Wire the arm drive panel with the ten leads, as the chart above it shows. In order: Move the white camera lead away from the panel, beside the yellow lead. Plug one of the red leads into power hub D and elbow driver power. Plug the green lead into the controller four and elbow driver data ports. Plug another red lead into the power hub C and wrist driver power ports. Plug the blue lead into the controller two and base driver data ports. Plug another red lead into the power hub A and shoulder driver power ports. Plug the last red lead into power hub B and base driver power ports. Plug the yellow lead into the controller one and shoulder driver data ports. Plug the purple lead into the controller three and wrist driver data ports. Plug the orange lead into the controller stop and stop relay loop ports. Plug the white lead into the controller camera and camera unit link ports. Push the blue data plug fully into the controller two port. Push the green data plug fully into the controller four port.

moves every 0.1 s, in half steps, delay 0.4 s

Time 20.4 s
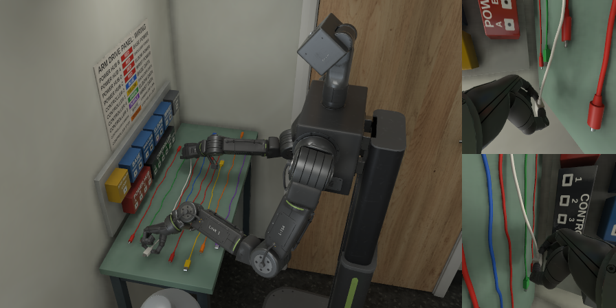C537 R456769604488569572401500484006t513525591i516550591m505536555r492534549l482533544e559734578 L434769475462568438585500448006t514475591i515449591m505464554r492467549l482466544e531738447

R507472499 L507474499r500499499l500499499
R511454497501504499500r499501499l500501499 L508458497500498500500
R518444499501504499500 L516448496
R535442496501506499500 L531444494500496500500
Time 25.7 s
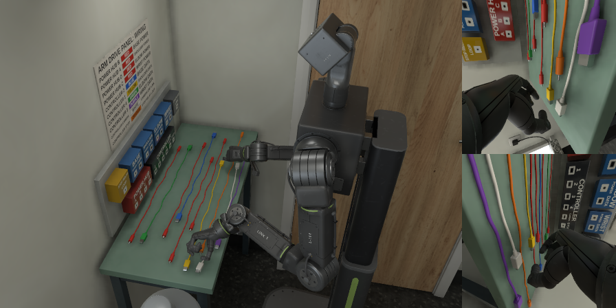C537 R502767602501568574400500502014t514521590i514558591m505536563r491533556l482533550e597737579 L472767471467568435589500454013t514479590i515442591m505464562r491466555l481466549e560740437

R407442571499460501500t501509497i502491496m500500498r500500498l500500498 L425446589501538501500t501491497i502509496m500500497r500500497l500500498
R405458569499464501500t500499500i500499500m500500501r500501500l500500501 L421462582501532501500t500501500i500499500m500500501r501500500l500500501
R404482565499472501500i499504502m500500501r500500501l500500501 L412484571501524501500m500500501r500500501l500500501
R405522558499486501500t499495502 L408522547501508501500t500505502m500500502e414480530
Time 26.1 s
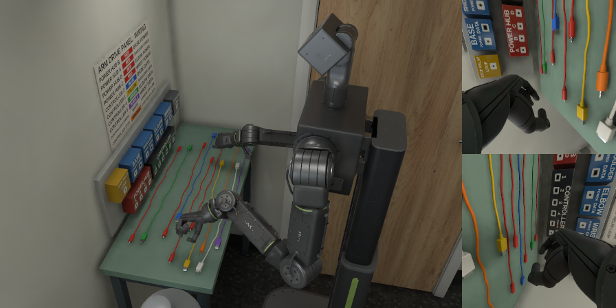C537 R487756611488568573401501483010t514524590i515555591m505537562r492533555l482533550e587732593 L460756483456568442579499439009t514476590i515445591m505464562r491466556l482467550e546741442

R410554551499498501500t500498501 L407556523501494501500t500502501e414476519
R415574543500504503500 L409576503500484500500e419472513
R424578534501506501500 L415580492503482500500e426472514
R436570527501506501500 L429570489503482500500e436472516
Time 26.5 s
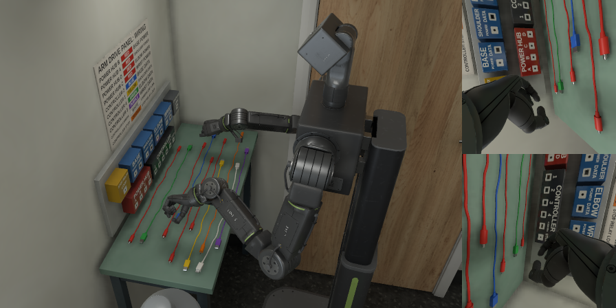C537 R474751620476568569406501466006t515525589i515553591m505537562r492534555l482533550e579726602 L449751495447568449569500428006t514474589i515447591m505464562r492466555l482467550e536740447

R449558520500506500500 L442558490503486500500e449476520
R465540513 L462542493501490501500e466484520
R479528507 L475528494500492500500
hold
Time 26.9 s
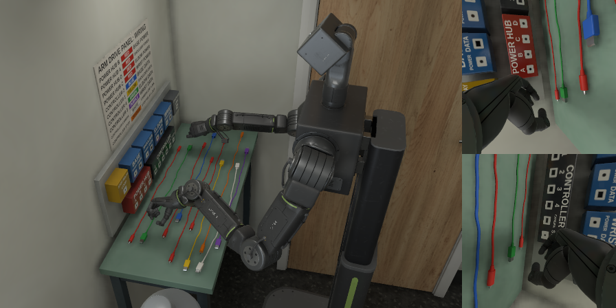C537 R460760629476568569406500467010t515524590i515556592m505537562r492533556l482533550e566725600 L434761498450568446573499431009t514476590i515445591m505464562r492466555l482467550e523736450

hold
L500502497
hold
hold
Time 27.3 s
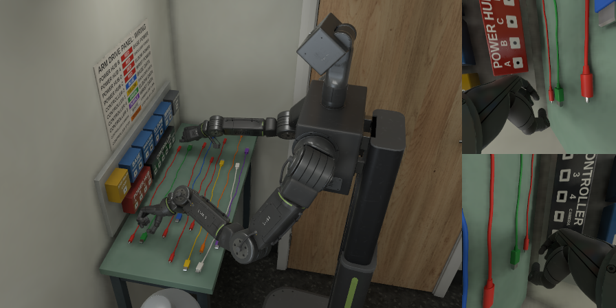C537 R452768632478568570405500469010t515524590i515556592m505537562r492533556l482533550e556724596 L426769497454568443578500437009t514476590i515445591m505464562r492466555l482467550e516733453

hold
R494506500t500497500i500503500 L492506500
R484514501t499492501i499508500 L479514501
R475524503t498488501i498513499 L465522501
R469532503t498488501i498512500 L455530503503500500500
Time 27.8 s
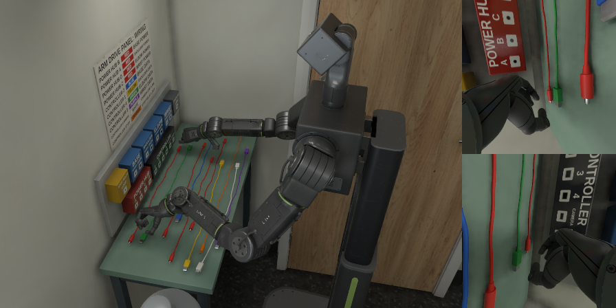C537 R452769632478568570405500469010t515524590i515556592m505537562r492533556l482533550e555724596 L426769497454568443578500438009t514476590i515445591m505464562r492466555l482467550e516733454

R469534503t499492501i499507501 L451532504
R472536503500500503500 L453534504
R479534501i500502500 L467534504
R490532499i500501500 L482532501
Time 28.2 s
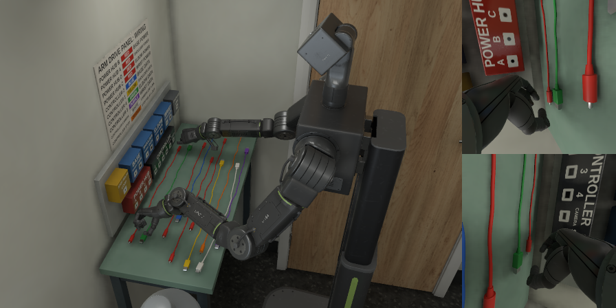C537 R450771632478568570405500469021t514516591i514563592m505537562r492533556l482533550e553724595 L423771497454568442578500438009t514476590i515445591m505464562r492466555l482467550e514732455

R499524499 L494528500
R503522497 L499520499
Rt506498501 L500514500
Rt507501500i500497499 Lt501497500i500502500
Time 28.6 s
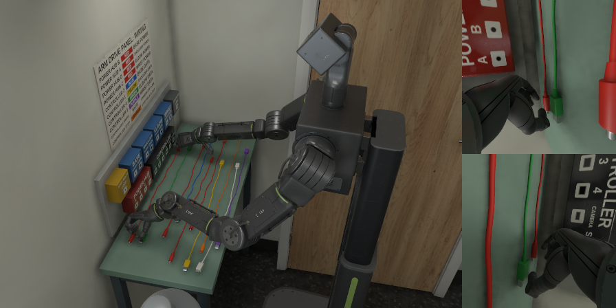C537 R445777633477568570405500469032t513509592i513570593m505537562r492533556l482533550e544721591 L415777498455568443578500438009t514476590i515445591m505464562r492466555l482467550e509728461

R503514500t508504500i500495499 L500506503t501495500i500504500
R504512499 L501504504
Ri500496499 Lt502497500i500504500
R506510497t510505501i500499500 Lt501503500i500500501
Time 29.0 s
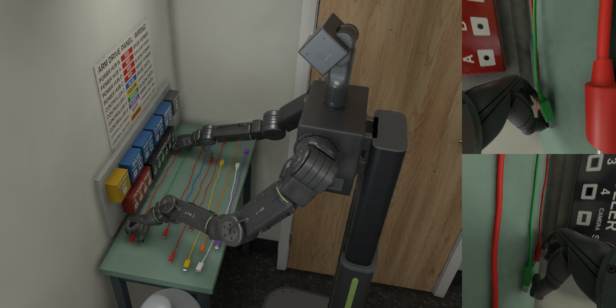C537 R444779633477567570405500469032t505509591i513571593m505537562r492533556l482533550e541720590 L415780498454569443578501438009t513476590i515445591m505464562r492466555l482467550e508727463

Lt501500499i500503499m500500499r500500499l500500499
Ri500501500 Lt502496497i501506497m500500497r500500497l501500498
Rt510503501 Lt502492496i502508496
L503502500m500500497l501500498
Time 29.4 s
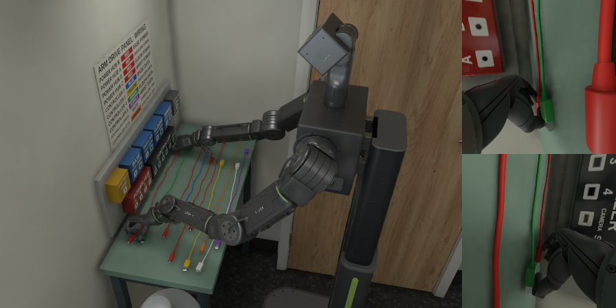C537 R444779633477567570405500469026t504512590i513566591m505537562r492533556l482533550e541720589 L414781498454569443578501438004t513472590i515447591m505464562r492466555l482467550e508727464

Rt510502501 Lt502493498i501506499m500500497r500500498l501500498
Rt509500501i500498500 Lr500500498
R504504499t509503501i500495499m500500498r500501498l500500499 L503496500m500500497r500500498l500500498
R504498499t509506500i501492498m500500497r500500497l501500498 L503490500t502492497i501507498r500500498l500500498
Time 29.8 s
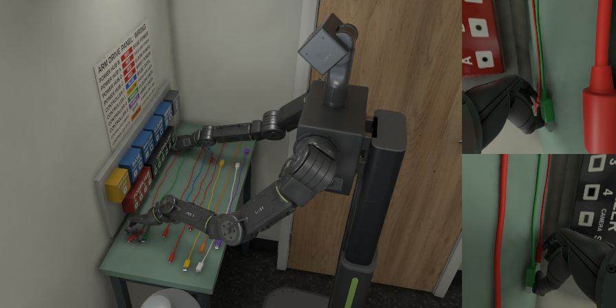C537 R444779633477567570405500469024t504515589i513566591m505537562r492533556l482533550e541720589 L415781498454569444578501438003t514472589i516450590m505464560r492466553l483467548e508727464

R506486497t509508500i501492498 L506478500
R508476494t509508499i501493498m500500497r500500498l501500498 L513468501i501506498m500500498r500500498l500500498
R517466491t507506499i501495499m500500497r500500498l501500498 L528460500t501495498i500503499r500499498l500499498
R525458486t504505500i501496500r500500498 L544458499t501496498m500499499l500499499
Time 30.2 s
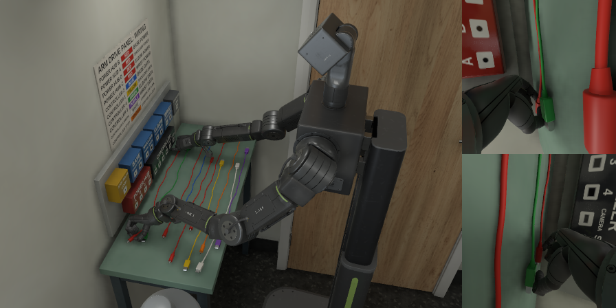C537 R444779633477568570405500469022t504516589i514563591m505537561r492534555l482533550e542720590 L415780498454569444578501438002t514472590i516450591m505464556r492466551l483467546e508727463

R532458482t501504500i500496500m500500497r500500498l500500498 L551460497l500499500
R534462483t500496502i499501503m500500505r500500504l500500503 L551466497t501495497i501504498r500499500l500499500
R528470486t500500502i500498503m500500506 L540474497t501493497i501505498m500499499r500499499
R520478489t500501501i500497502 L530482499i501506497l500499499
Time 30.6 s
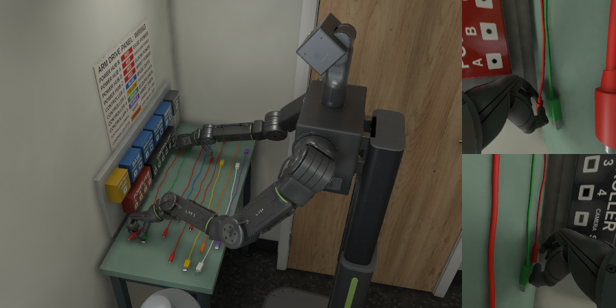C537 R445777632477568570405500469010t513524588i515555589m505537558r492534552l483533547e545722591 L416777499454569443578500437002t514472590i516450591m505464554r492466549l482467544e510728461

Ri500495500 L518488499t501492496r499499499
R507494496t500503500i500495500 Lt500495497i500504498
Rt500503500i500495500 Lt500496498i500503499
Ri500495500 Lm500501501r500500501l500500501
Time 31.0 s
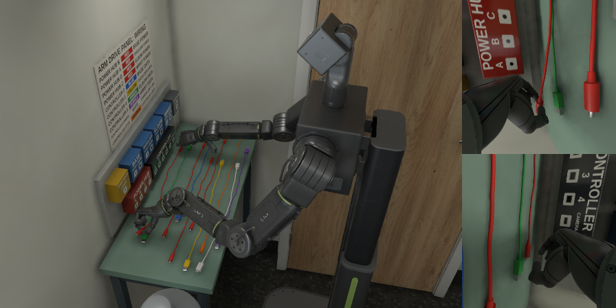C537 R450770630477568570405499469007t514525590i515553592m505536561r492533555l482533549e554725594 L424771499454569444578501437003t515472590i516450591m505462553r492465548l482465544e516732456

Rt500503500i501495499
Rt500503500
Rt500504500i500497499
R492506506t500504500i500498500
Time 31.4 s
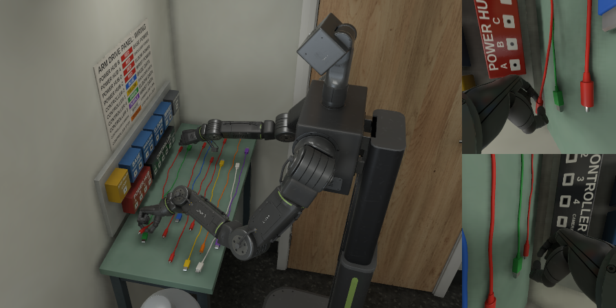C537 R451770629477568570405499469001t514529590i515547592m505537562r492534555l482533550e555725594 L426770499454569443578500438003t514472590i515450591m505462553r491464547l482465543e516733455

R480514511t500504500i500499500
R470526518499500499500t500502500
R466536520t501503498i501496498m500500499r500500499
R475540514t501506496i501493496m500500497r500500498l500500498
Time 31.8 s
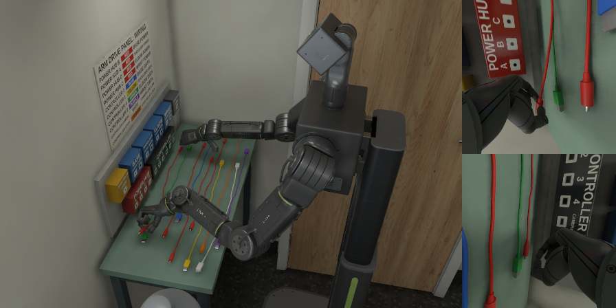C537 R451770629477568570405499469000t514532591i516543591m505537562r492534555l482533550e555725594 L426770499454569443578500438003t514472590i515450591m505463554r491464548l481465544e516733455

R487540507t502509494i502491494r500500497
R497534500m500500497
R503524500t502508495r500500498l500500499
R504514499t501504497i501498497r500500499
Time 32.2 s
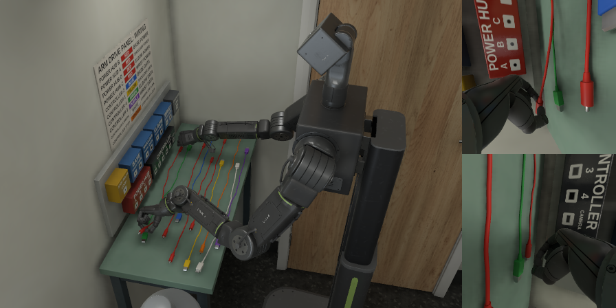C537 R447773632477568569405500469000t514534591i516543592m505537562r492534555l482533550e549723593 L426770499454569443578500438003t514472590i515450591m505463554r491464548l481465544e516733455

R503512500t500495501i499507500m500500502r500500502l500500501
Rt500489502i498514501r500501503
R500508500t500489502i498515502
R504500499t501489502i498514502m500500502r500500502l500500501
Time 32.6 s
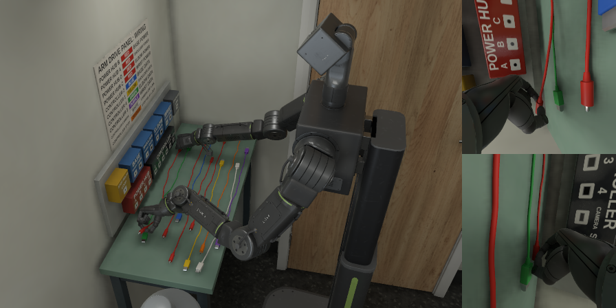C537 R445778633477568569405499469000t514534590i516542591m505537558r492533552l482533547e543720590 L426770498454569443578501438003t514472590i515450591m505463554r491464548l481465544e516733456

R507490499t502492501i499510502l500500501
R514474500t502494500i499508502m500500502l500500501
R521460499t502496500i499502501
R534452494t501500500i500497500
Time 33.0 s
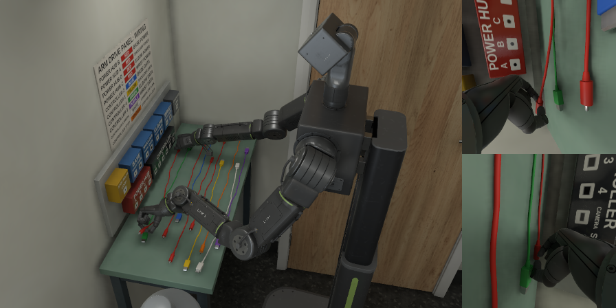C537 R445778633477568569405499469006t513526590i515553590m505537560r492534555l482533549e543720591 L426770498454569443578500438003t514472590i515450591m505463554r491464548l481465544e516733456

R538454490t500502500i501495500
R535464490t499503500
R527474493
hold
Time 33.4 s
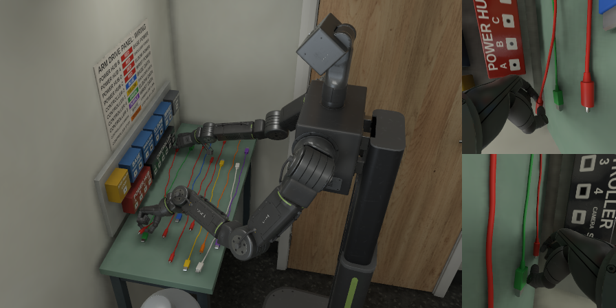C537 R446776633477569569405500469017t515519591i514561592m505537562r492534556l482533550e546722592 L425770499454569443578500438003t514472590i515450591m505463554r491464548l481465544e516733455

hold
hold
hold
hold
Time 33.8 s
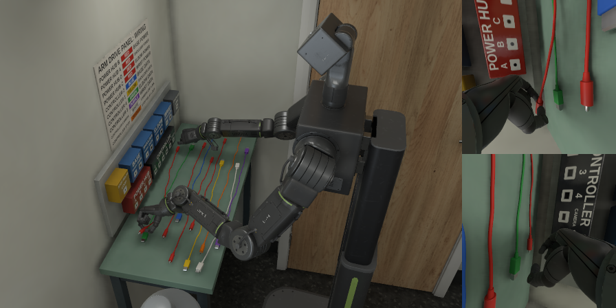C537 R451770632477568569405500469012t514522591i515557592m505537563r492534556l482533550e554724595 L426770499454569443578500438003t514472590i515450591m505463554r491464548l481465544e516733455

hold
R493506499t500496500i499504500
R483514500t499491500i498509499
R472524500t499487501i498513500
R465530501501498499500
R463532500t499494501
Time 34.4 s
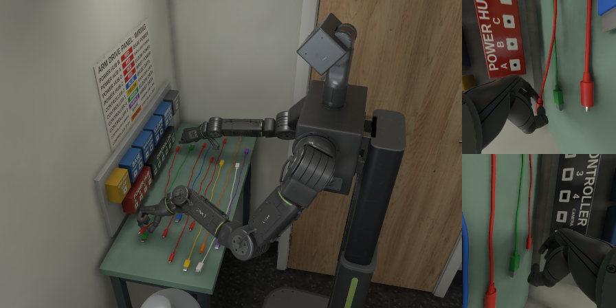C537 R452769632477568569405500469012t514522591i515557592m505537563r492534556l482533550e555724596 L426770499454569443578500438003t514472590i515450591m505463554r491464548l481465544e516733455

R466534500
R473532499i500502500
R486532497
R494524497
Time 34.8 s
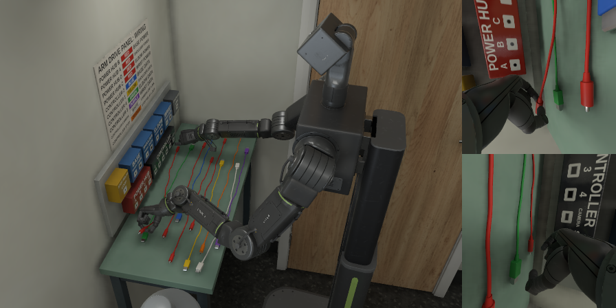C537 R448772632477568569405500469029t513510592i513569592m505537563r492534556l482533550e550723594 L426770499454569443578500438003t514472590i515450591m505463554r491464548l481465544e516733455

R497520497
Rt504499500r499501501
Rt506502499i500497499
R501508499t506504499i500495499r500501501
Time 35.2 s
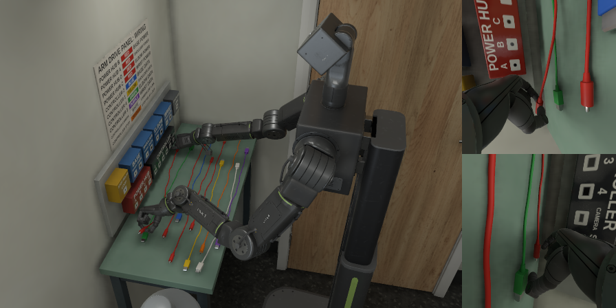C537 R444778633477568569405500468033t512508592i513570592m505537563r492533554l482533550e542720591 L426770499454569443578500437003t514472590i515450591m505463554r491464548l481465544e516733456

R503506497
Rt507503500i501495500
Rt507504500i501495500
Ri501495500
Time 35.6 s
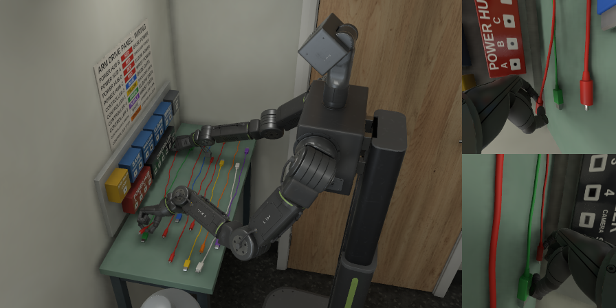C537 R443780632477568570405500468031t507510591i513570592m505537563r491533555l482533550e539719589 L426770498454569443578500438003t514472590i515450591m505463554r491464548l481465544e516733456

R503504497i500495500
Rt506503501i500495500
Ri500495500
Rt506498501i501495500
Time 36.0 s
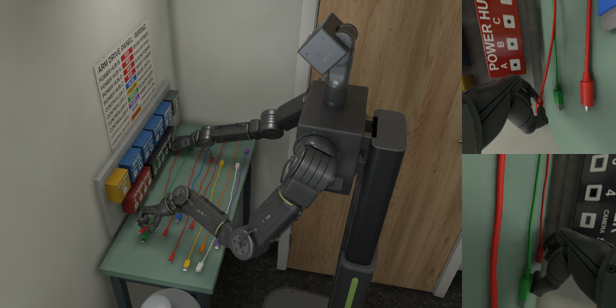C537 R443780632477568570405501468023t507514590i514563591m505537563r492533555l482533550e539719589 L426770499454569443578500438003t514472590i515450591m505463554r491464548l481465544e516733456

Ri501495500
R503498497i501495500
R504492496i500495500
R504482496i500495500
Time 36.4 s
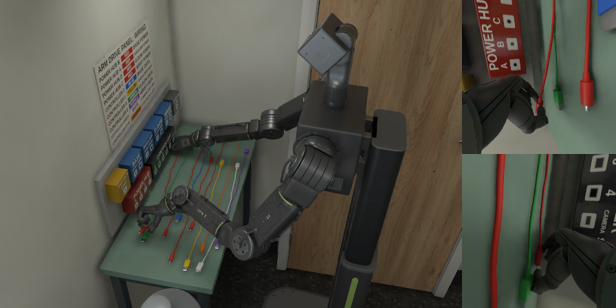C537 R443780632477568570405501468018t507516590i514558591m505537563r492533555l482533550e540719589 L426770499454569443578500438003t514472590i515450591m505463554r491464548l481465544e516733456

R507470493i500495500
R517460489t503499500i501495500
R527454484i501495500
R535456482i501495500
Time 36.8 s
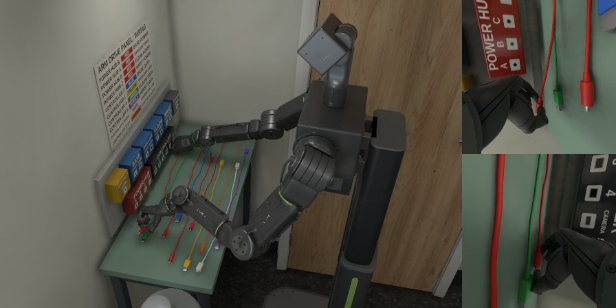C537 R443780632477568570405501468017t508515590i515552592m506537563r492533555l482533550e540719589 L426770499454569443578500438003t514472590i515450591m505463554r491464548l481465544e516733456

R537464483t500502500i500499499
R533470484t500506500i500497498m500500498r500500499l501500499
R525478489t500504500i500498500m499500500r499500500l501500500
R517486491t501505500
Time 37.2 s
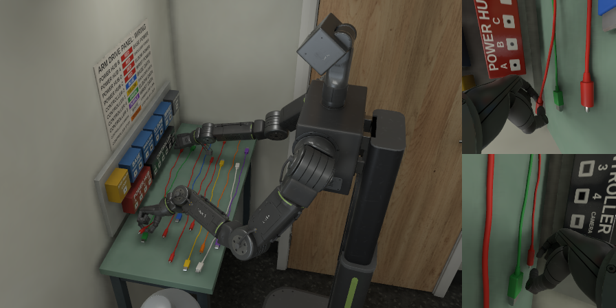C537 R445775631477568569405500468015t513513590i516546592m506537563r492533555l482533550e546722591 L426770499454569443578500438003t514472590i515450591m505463554r491464548l481465544e516733455

R510492496t501505500m500500501l500500501
Rt501505500
Rt501505500r501500500
Rt500505500
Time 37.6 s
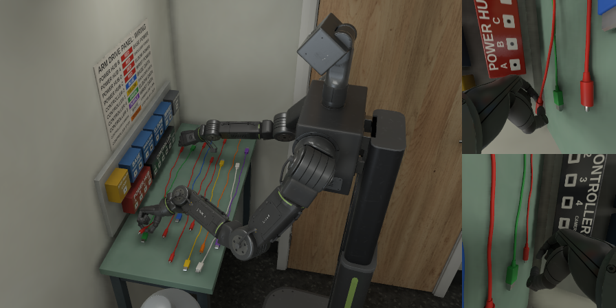C537 R450770628477568569405501468009t513518590i516542591m505536562r491534555l482533549e554725594 L426770499454569443578500438003t514472590i515450591m505463554r491464548l481465544e516733455

Rt500505500
R501498499i499509500
R497506503501498501500t500496500i498514500
R490514507501494501500t499490500i497518500
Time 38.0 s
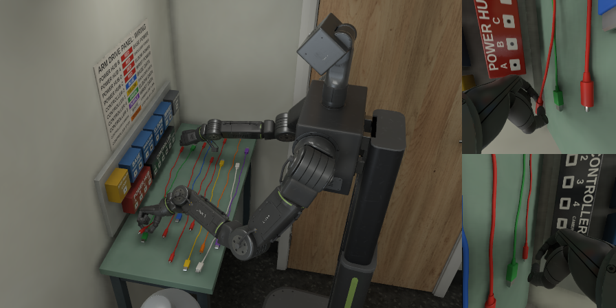C537 R451770628477568569405501468004t515523591i516542592m505537562r491534556l482533550e555725594 L426770499454569443578500438003t514472590i515450591m505463554r491464548l481465544e516733455

R484522513500492500500t499485501i498518500
R480528517500490500500t498488500i499513499
R480532517499490501500i499507500
R483534514499490501500
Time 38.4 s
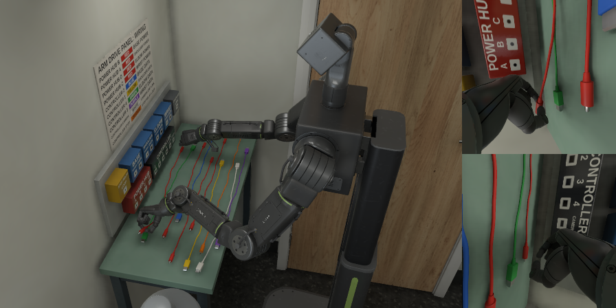C537 R451770628477568569405501468004t515527591i515549592m505537562r492534556l482533550e555725594 L426770499454569443578500438003t514472590i515450591m505463554r491464548l481465544e516733455

R490532510
R496528504t500499500
R501522501
R503516500
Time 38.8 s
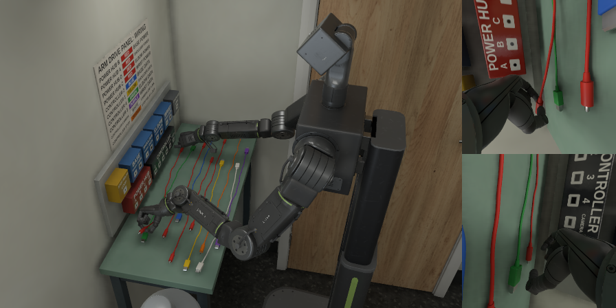C537 R448774631473568568407500464027t513512591i513567591m505537562r492534556l482533550e550722595 L426770499454569443578500438003t514472590i515450591m505463554r491464548l481465544e516733455

Rt503499500
R504510499t505502500i501497500
R504508499500500500500t506505500i501495500
R507508496i501495499
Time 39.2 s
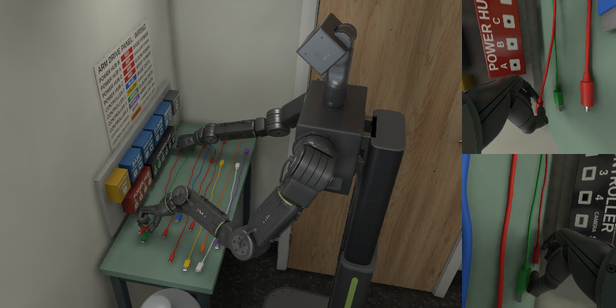C537 R446779632471568567408500461028t510511591i513568592m505537562r492534556l482533550e546720594 L426770499454569443578500438003t514472590i515450591m505463554r491464548l481465544e516733455

R506506494i500495500
Ri500495500
Rt507502501i501495500
Rt506497501i501495500
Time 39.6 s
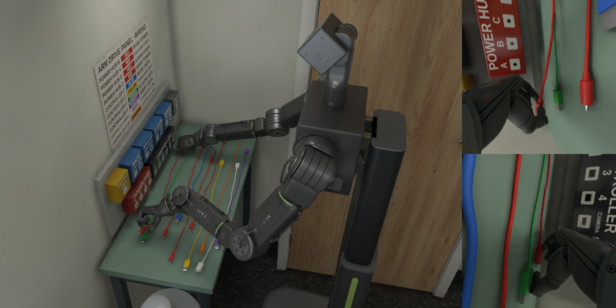C537 R446780632471568567408500461025t507513590i514565592m505537562r492534556l482533550e545720594 L426770498454569443578500438003t514472590i515450591m505463554r491464548l481465544e516733456

Rt506497501i501495500
Ri500495500
R504504499i500495500
Ri500495500
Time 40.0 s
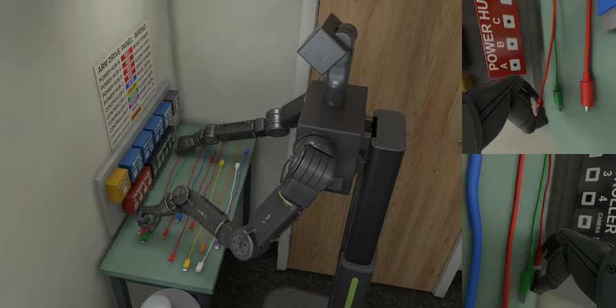C537 R446780632471568568408501461020t507516590i514559592m505537562r492534556l482533550e545720594 L426770499454569443578500438003t514472590i515450591m505463554r491464548l481465544e516733456

R504496499i500495500
R506488497i500495500
R508476494i501495500
R514464491i501495500
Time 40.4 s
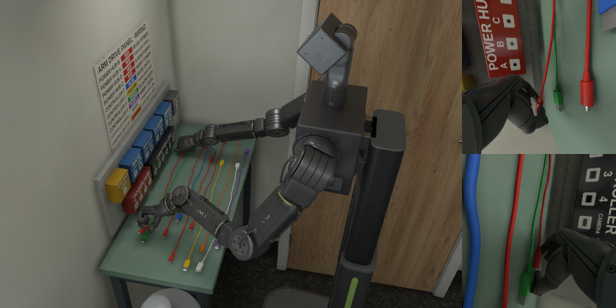C537 R446780632471568567408501460018t507514590i515553592m505537562r492534556l482533550e545720594 L426770499454569443578500438003t514472590i515450591m505463554r491464548l481465544e516733456

R521454487i501495499
R527452484t501504499i500498498
R527458482t501503500i500498500
R523466486t501505500
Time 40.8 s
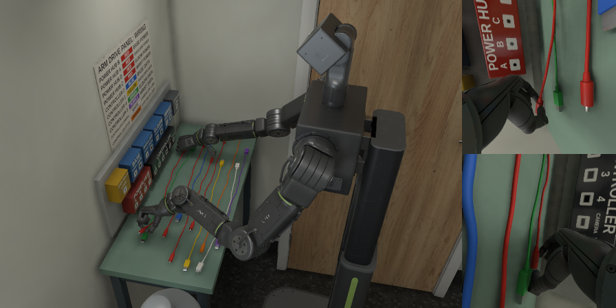C537 R446778631472568567408501461016t512513591i516547592m505537562r492534556l482533550e548721595 L426770499454569443578500438003t514472590i515450591m505463554r491464548l481465544e516733455

R514478489t500505500
Rt500505500i500499500
Rt500505500
Rt501505500
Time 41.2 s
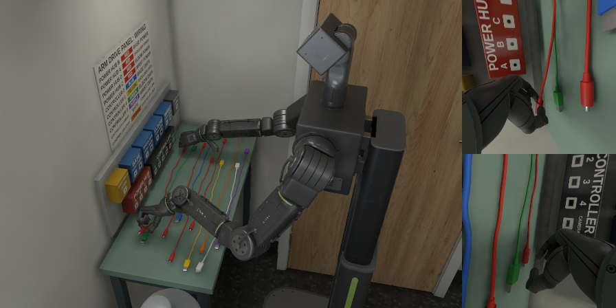C537 R450771629471568567408500461012t514516590i516543591m505537562r492534556l482533550e555723597 L426770499454569443578500438003t514472590i515450591m505463554r491464548l481465544e516733455

Rt501505500
Rt500505500
Rt500505500
Rt500506500
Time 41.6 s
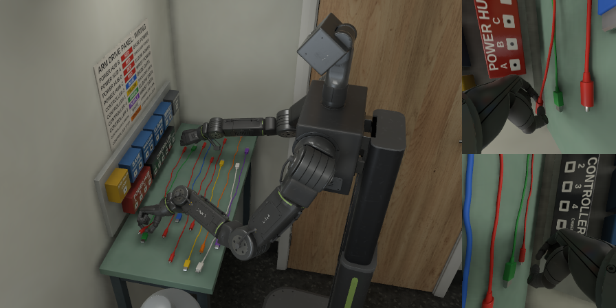C537 R451769628471568567408500461005t514522591i516542592m505537562r492534556l482533550e556723598 L426770499454569443578500438003t514472590i515450591m505463554r491464548l481465544e516733455

Rt500506500
Rt500506500
Rt500505500
Rt500505499
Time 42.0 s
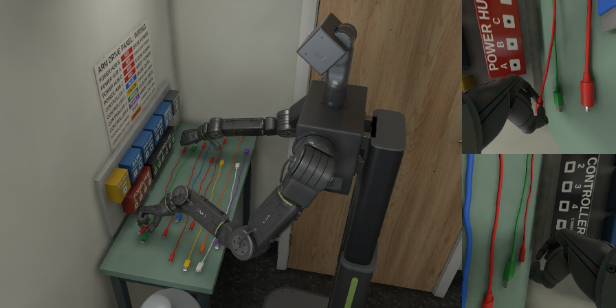C537 R451769628471568567408500461000t514527591i516542592m505537562r492534556l482533550e556723598 L426770499454569443578500438003t514472590i515450591m505463554r491464548l481465544e516733455

R503498497t501503498i501496498m500500499l500500499
Rt501506496i501493496m500500497r500500498l500500498
Rt502508495i502491494r500500497
Rm500500497l501500498
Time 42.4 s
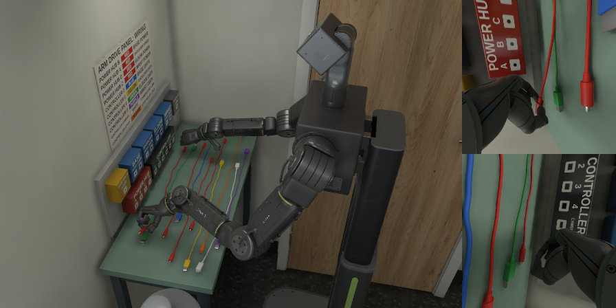C537 R451769628471568567408500461000t514533591i516543592m505537562r492534556l482533550e556723598 L426770499454569443578500438003t514472590i515450591m505463554r491464548l481465544e516733455

Rm500500497r500500498l501500498 L500498494
Rt501508495r500500498 L500498486500498500500
Rm500500497r500500498l500500498 L497498475e491496483
Rr499500498l500500498 L496500465500494500500e489494475
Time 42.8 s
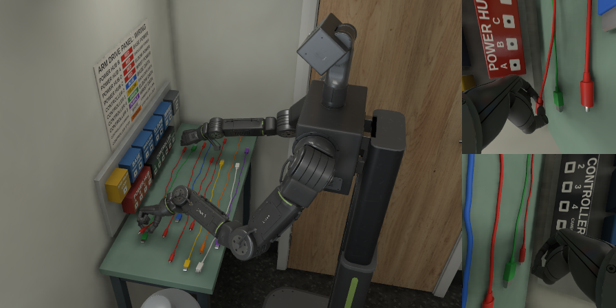C537 R451769628471568567408500461000t514534591i516542591m505537560r492534553l482533548e557723598 L426770499454569443578500438003t514472590i515450591m505463554r491464548l481465544e516733455

Rm500500497r499500498 L496500459500494500500e489494472
Rr500500498l500500498 L496500456500492500500
Rm500500498r500501498l500501498 L497498460
Rm500501498 L497498466500494500500
